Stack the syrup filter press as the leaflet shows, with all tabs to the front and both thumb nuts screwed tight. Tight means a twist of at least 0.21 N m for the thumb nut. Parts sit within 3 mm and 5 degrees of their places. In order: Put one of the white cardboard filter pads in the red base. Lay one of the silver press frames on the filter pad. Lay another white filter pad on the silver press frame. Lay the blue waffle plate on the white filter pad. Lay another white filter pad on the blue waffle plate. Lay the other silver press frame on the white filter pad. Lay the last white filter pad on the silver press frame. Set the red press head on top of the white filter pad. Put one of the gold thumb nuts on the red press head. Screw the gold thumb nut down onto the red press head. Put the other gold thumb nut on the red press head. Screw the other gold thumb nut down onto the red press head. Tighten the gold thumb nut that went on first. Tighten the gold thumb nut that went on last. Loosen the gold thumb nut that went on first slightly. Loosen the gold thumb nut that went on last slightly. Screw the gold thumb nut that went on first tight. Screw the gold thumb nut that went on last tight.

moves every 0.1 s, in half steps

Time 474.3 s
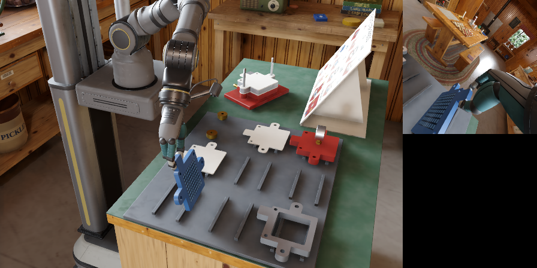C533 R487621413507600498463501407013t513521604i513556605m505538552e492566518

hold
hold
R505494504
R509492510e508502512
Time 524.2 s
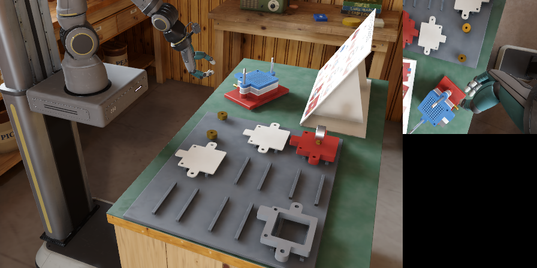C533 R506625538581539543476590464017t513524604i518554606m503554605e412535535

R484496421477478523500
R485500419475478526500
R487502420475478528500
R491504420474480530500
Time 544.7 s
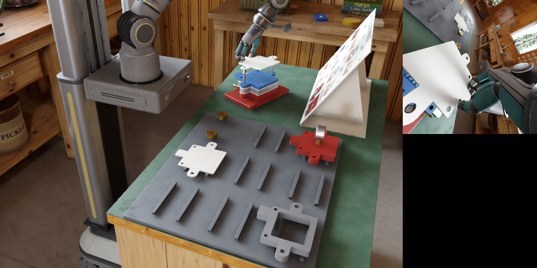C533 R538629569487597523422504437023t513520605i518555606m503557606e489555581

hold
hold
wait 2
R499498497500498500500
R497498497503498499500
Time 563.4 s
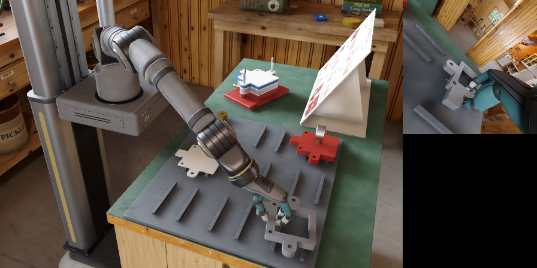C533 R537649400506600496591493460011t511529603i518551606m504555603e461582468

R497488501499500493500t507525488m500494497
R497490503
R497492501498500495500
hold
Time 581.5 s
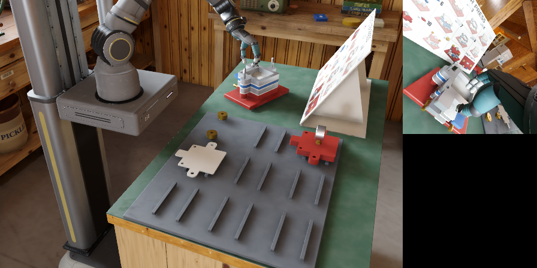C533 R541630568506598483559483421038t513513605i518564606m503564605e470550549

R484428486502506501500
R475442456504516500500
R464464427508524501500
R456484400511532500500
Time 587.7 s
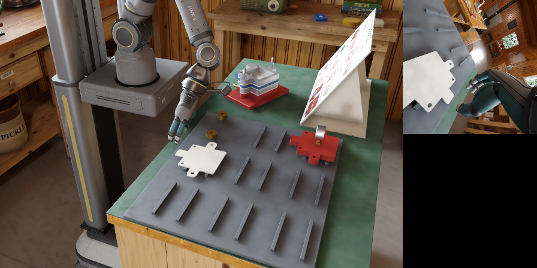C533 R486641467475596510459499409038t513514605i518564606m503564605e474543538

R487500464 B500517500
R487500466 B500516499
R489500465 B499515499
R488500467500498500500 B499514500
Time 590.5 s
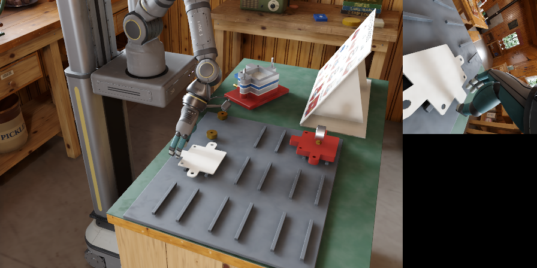C533 R486652466475596510460499408038t513514605i518564606m503564605e488552542

R502514501
hold
hold
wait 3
R502502496
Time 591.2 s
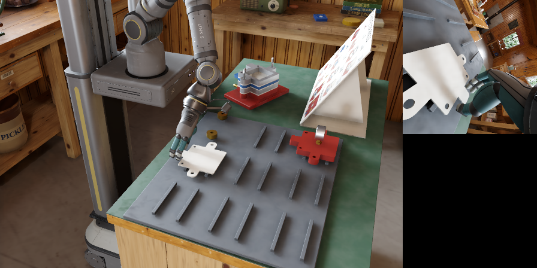C533 R486653466475596510460499408038t513514605i518564606m503564605e489553541

R504504495
hold
hold
R501500498
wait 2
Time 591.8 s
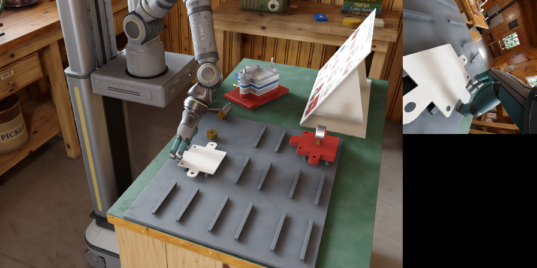C533 R487654466475596510460499408038t513514605i518564606m503564605e489554541

hold
Rt500505500i500493500m500495500
hold
Rt500505500i500493500m500495500
Rt500505500i500493500m500495500
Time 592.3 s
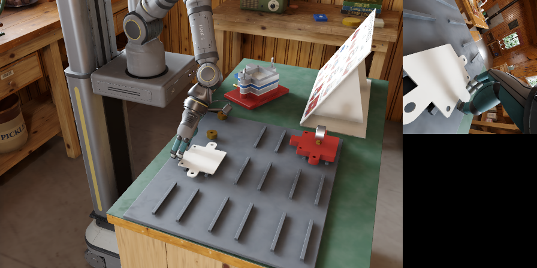C533 R487654466475596510460499408028t513518605i518558606m503560605e489554541

Rt500504500i500493500m500495500
Rt500499500i500498499m500495500
Rm500495500
Rt500505499i499494499m500500499
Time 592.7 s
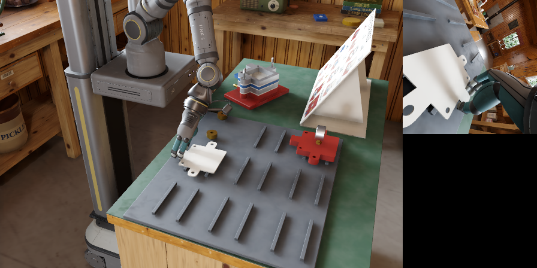C533 R487654466475596510460499408026t513517605i518555606m503555606e489554541

Rt500511498i499492499m500500499
Rt500512498
Rm500499500
Rt501509499i500492498
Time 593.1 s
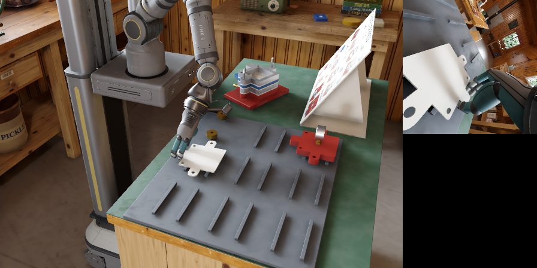C533 R487654466475596510460499408024t512519605i518555606m503556605e489554541

hold
hold
hold
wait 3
Rt502513497i499490497m500497499
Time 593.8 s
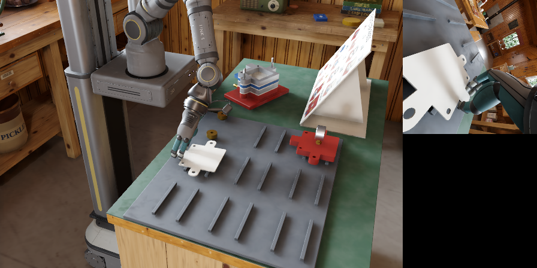C533 R487654466475596510460499408024t512518605i518554606m503556605e489554541

Rt502515497i499489497
R500498500t502516496i499488496m500496499
Ri499487496
hold
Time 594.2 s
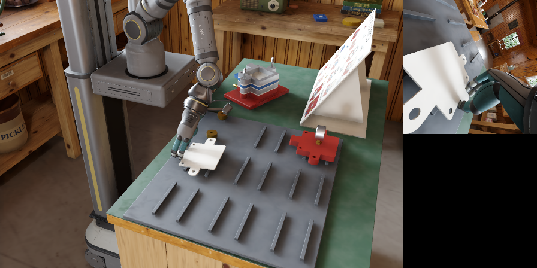C533 R487654466475596510460499408022t512520605i518554606m503554605e489554541

R501498498
hold
R503498499
hold
R502496501
R500492500
R498488499
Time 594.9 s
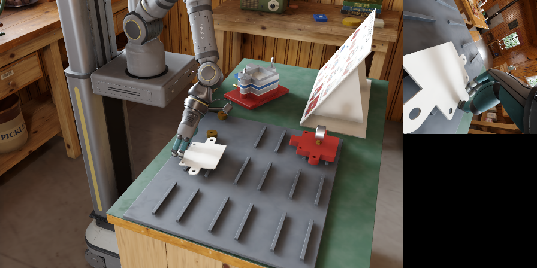C533 R487653466475596510460499408022t512520605i518554606m503554605e489554541

R498486499
R498484499
R498484499
R498484499
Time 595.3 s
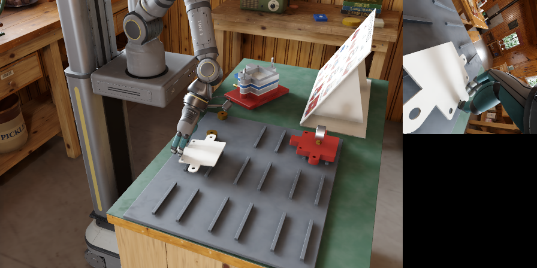C533 R486651465475596510460499408022t512520605i518554606m503554605e487552542

R497486501
hold
R499494502
hold
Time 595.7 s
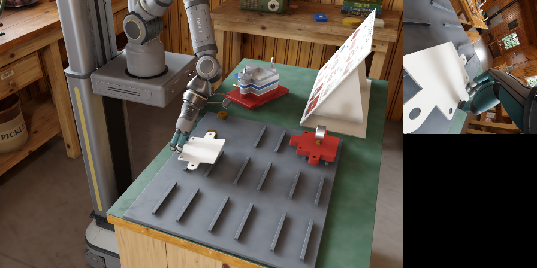C533 R486649466475596510460499408022t512520605i518554606m503554605e486551542

hold
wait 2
R501494503
R504490506t503515496
R506482511499502502500
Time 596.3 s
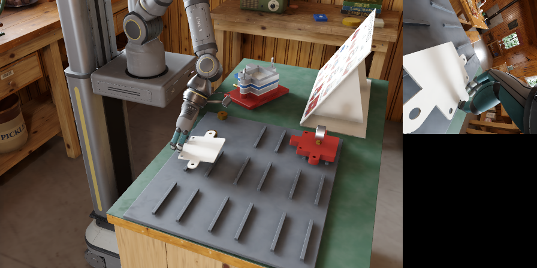C533 R486648466475596510460499408022t512520605i518555606m503554605e486550543

R509476515499504502500
R510468517499506502500
R511460520499506502500
R511454525498506504500
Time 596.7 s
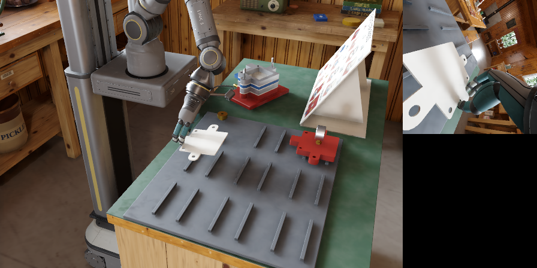C533 R488643469474596510457498410022t513520605i518555606m503553605e484548546

R515448531498506504500
R518448538498508504500
R520452548500508504500
R522460555500510504500
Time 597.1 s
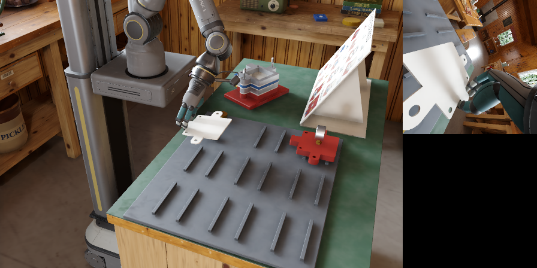C533 R490635474473596510454496411022t513520605i518555606m503553605e480544551

R521468562500510504500
R519478565499510502500
R519482567499508502500
R520488570501508503500
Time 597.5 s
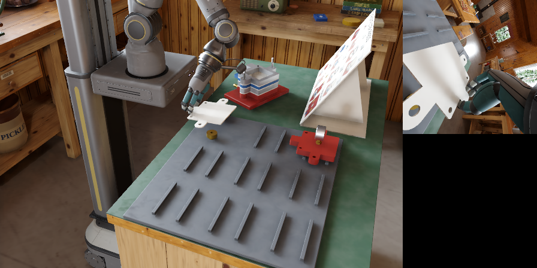C533 R494630486472595511449495414022t513520605i518555606m503553605e477541556

R521490571501508503500
R521492571501510503500
R522490569502510501500m500499500
R520488568502510501500
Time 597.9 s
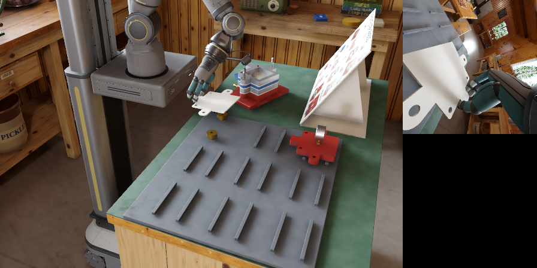C533 R498628499471595512445494417022t513520605i518555606m503553605e474539560

R520486568502508501500
R520486568499508502500
R521486566499508502500
R521488566501508503500
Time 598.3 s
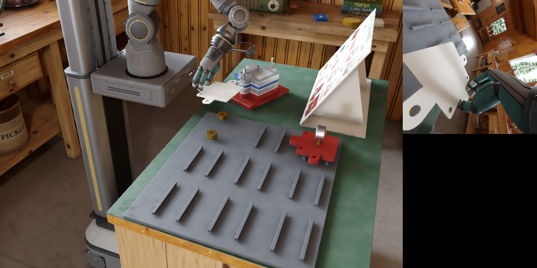C533 R501626510472595513441493420022t513520605i518555606m503553605e472538563

R521488566501508503500
R520488568501508503500
R519488567501510503500
R520488570502510501500
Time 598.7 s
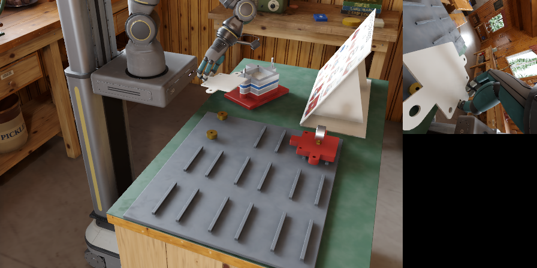C533 R505624522471595515437493422022t513520605i518555606m503553605e472538565

R520488568500510500500
R522488569500508500500
R520488568501508503500
R524490565501508503500
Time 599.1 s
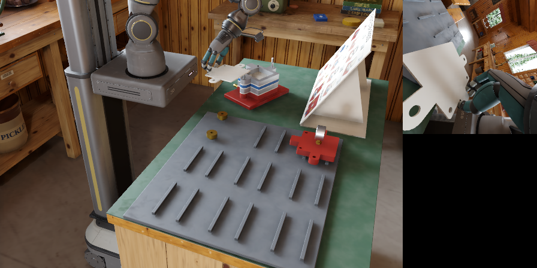C533 R508622534472595516433492426022t513520605i518555606m503553605e472538567

R527492564501510503500
R532496562502510501500t501515497
R534496561502510501500
R540500559502510501500
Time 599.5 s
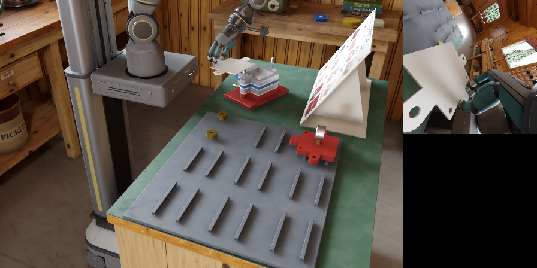C533 R513621545472594518429492430022t512520605i518555606m503553605e476539569

R543502556500510500500
R548506554500510500500
R551504553502508501500
R552504551502508501500
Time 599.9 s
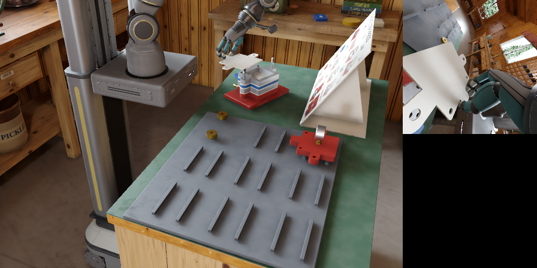C533 R521621555472594519426491434022t512520605i518555606m503553605e483543571

R551504548502508501500
R551506548500510500500
R548506545500510500500
R546506540
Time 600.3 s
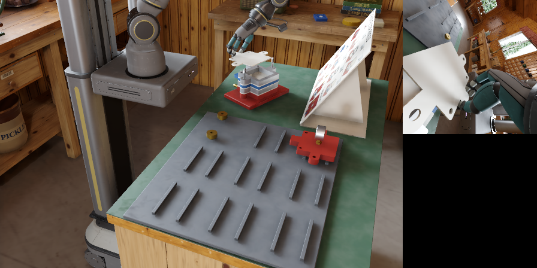C533 R530622564473594521422491438022t512520605i518555606m503554605e490548574

R541508531503506499500
R533512523
R523516517
R515516511502500501500
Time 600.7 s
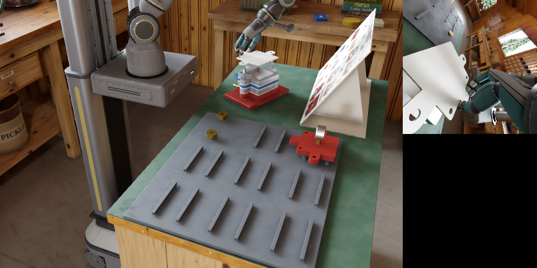C533 R536624569473594522421492440022t512520605i518555606m503554605e496552576

R510512507
R505508502
hold
hold
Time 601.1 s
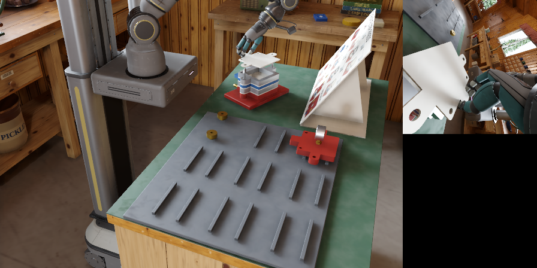C533 R538626570473593523421492440022t512520605i518555606m503554605e497554576

hold
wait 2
Rt503515496m500499500
R499498497
hold
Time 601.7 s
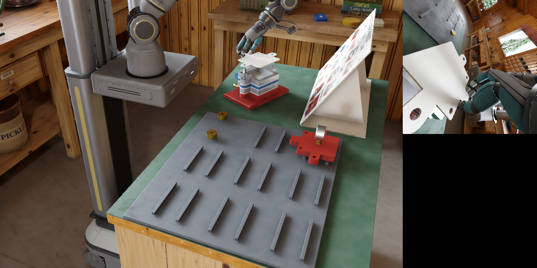C533 R538626570473594523421492440022t512520605i518555606m503554605e497554576

hold
R502502496500502500500
R502506495
R502508495
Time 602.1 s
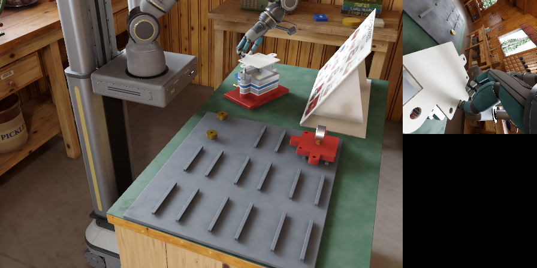C533 R538626570473593523420492440021t512520605i518555606m503553605e498554576

R502508495498502499500
hold
hold
R502498496500500500500
hold
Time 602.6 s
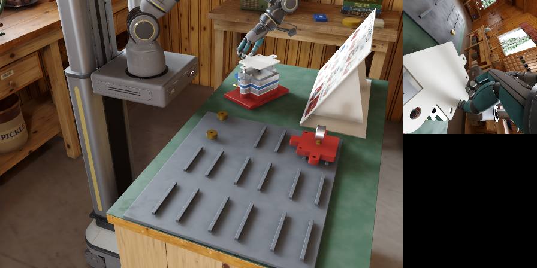C533 R538627569473594522420491441021t512520605i518555606m503553605e498555576

hold
R499500497
R498500499
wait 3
R500502500502498501500
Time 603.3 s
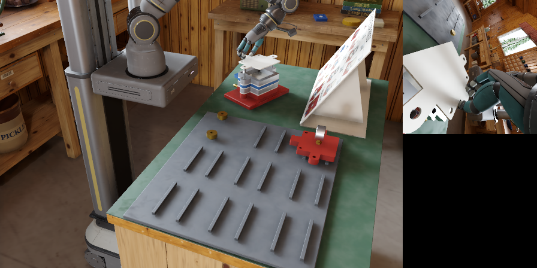C533 R538627569473594522420491441021t512520605i518555606m503553605e498555576

R498502499
R498504499
hold
hold
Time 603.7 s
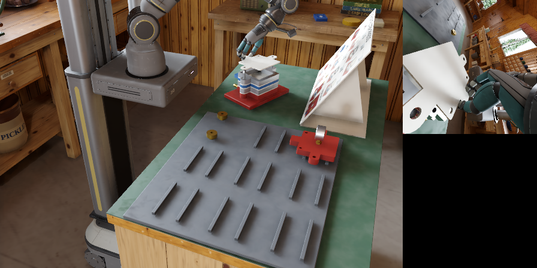C533 R538628569473593523420491440021t512520605i518555606m503553605e498555576

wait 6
R498500499
R498502499
R498504499
R499504497
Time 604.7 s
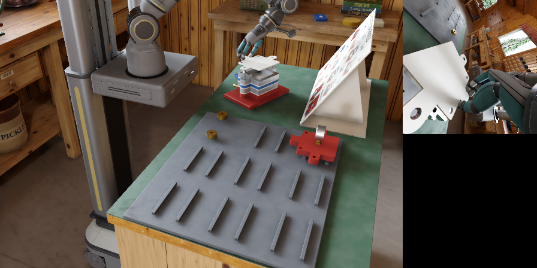C533 R538629570473593523420491440021t512520605i518555606m503553605e498555576

R499506497
hold
R499506497
hold
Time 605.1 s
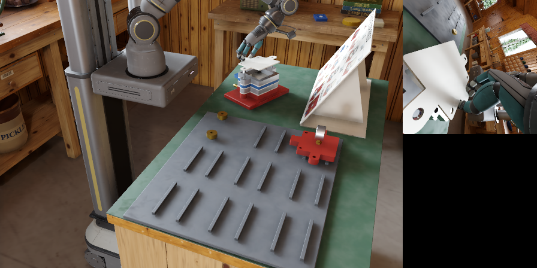C533 R538630569473593523420491440021t512520605i518555606m503553605e499555576

hold
hold
hold
R501500498
R503500499
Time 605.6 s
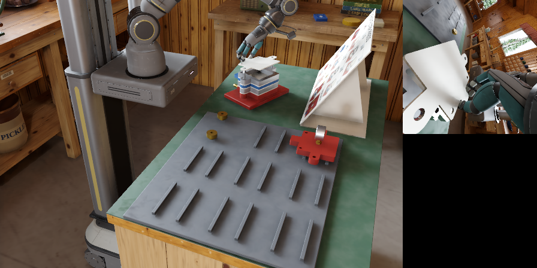C533 R538630569473593523420491440021t512520605i518555606m503553605e499555576

hold
hold
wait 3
R502502496
R502506496499500502500
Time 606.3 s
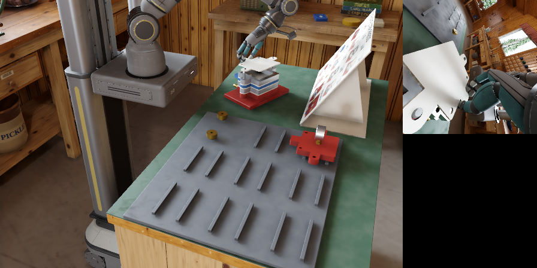C533 R538630569473593523420491440021t513520605i518555606m503553605e499556576

R502512496
R501514498501500503500
R501514498
R501514498
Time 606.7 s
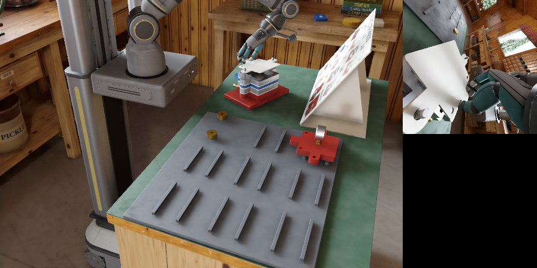C533 R539632569471593523420490440021t512520605i518555606m503553605e500557576

R499514497502500501500
R499512497
hold
hold
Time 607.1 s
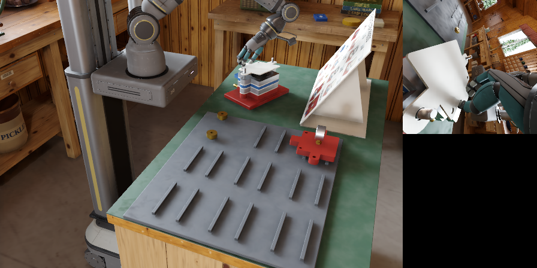C533 R539634569471593524421490440021t513520605i518555606m503554605e501558576

hold
Rt503511498i500490497
Rt501504499i500496499m500499500
Rt500499500i500501500m500501500
Rt500499500m500502500
Rt500498500i499502500m500503500
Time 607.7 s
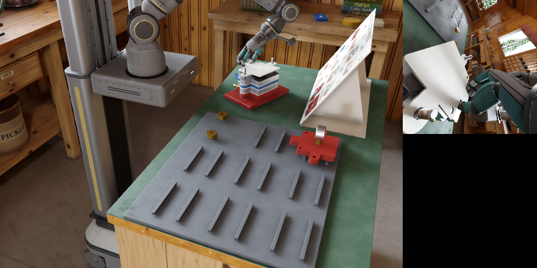C533 R539634569471593524421490440025t512518605i518557607m503555605e501558576

Rt500498500i500502500m500503500
Rt500495500i500506499m500507500
Rt500493500i500509499m500509500
Rt500496500i500507499
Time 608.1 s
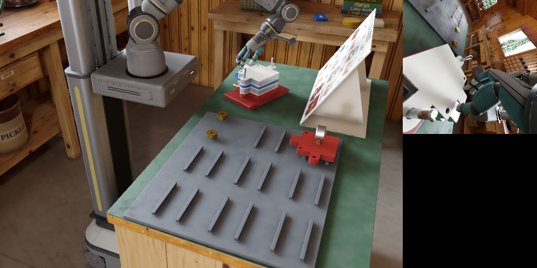C533 R539634569471593524420490440034t512514605i518562606m503561605e501558576

Rt500499500
Ri500500499
Ri500499500
Rt500501500
Rm501500500
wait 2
R497498501
hold
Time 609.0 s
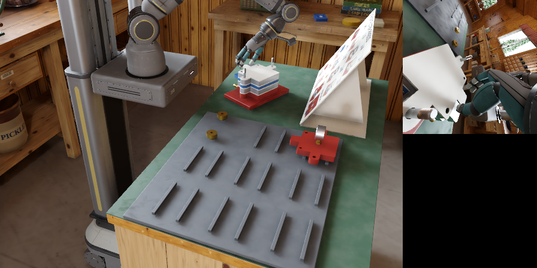C533 R538634569471593524420490440038t512514605i518565606m504565606e501558576

R497498503
hold
hold
hold
R497486501
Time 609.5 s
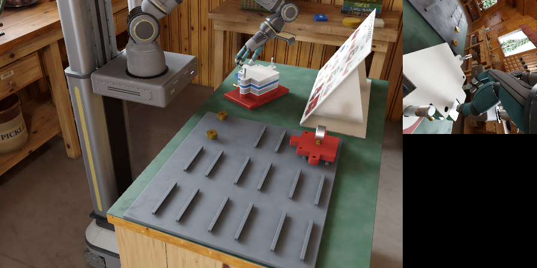C533 R538634570471593524421490440038t512514605i518565606m504565606e501558576

R497472501
R495452502
R496440498500498500500
R497440486501490498500
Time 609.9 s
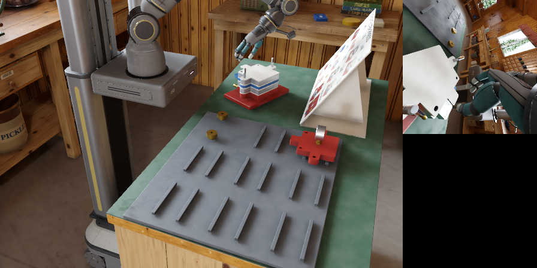C533 R538628570471593524421491440038t512514605i518565606m504565606e498555576

R502450470501480494500
R506466450500470491500
R511480435500462489500
R512492429500458489500
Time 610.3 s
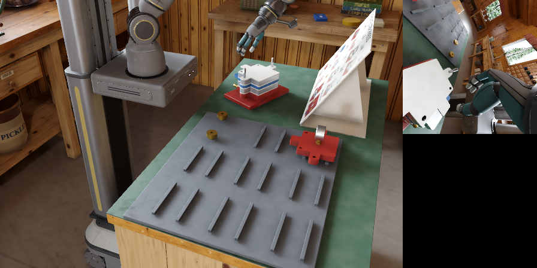C533 R538621563472594519430494429038t512514605i518565606m504565606e494551575

R514496428499458487500
R512496429499458487500
R510494428499458487500
R510494428499458487500
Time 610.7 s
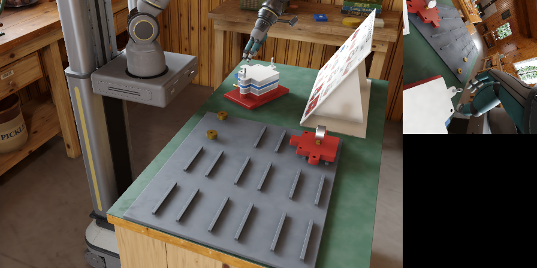C533 R541620551475596513450499413038t512514605i518565606m504565606e489547573

R512494429499458487500
R512494429499458487500
R510494428499458487500
R510496428499458487500
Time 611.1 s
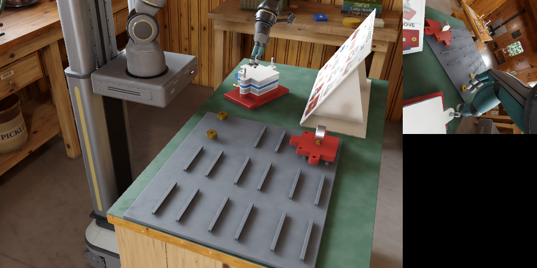C533 R543619539480598507473502404038t512514605i518565606m504565606e484543570

R511498426499458487500
R511498424499458487500
R512496422501458487500
R515496426502458486500
